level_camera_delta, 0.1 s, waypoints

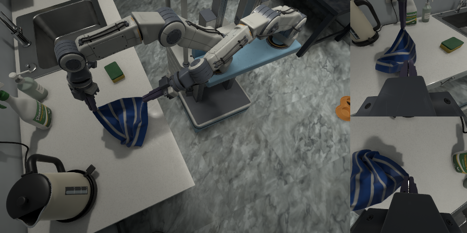R -346 596 297, -19 97 -16, -94 -14 30, 2. L -146 609 339, -85 52 -12, -14 0 99, 2. Camera 1630, -5 92 39, 100 5 0

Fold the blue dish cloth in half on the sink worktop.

R503403464487502521503 L506414508500501502499
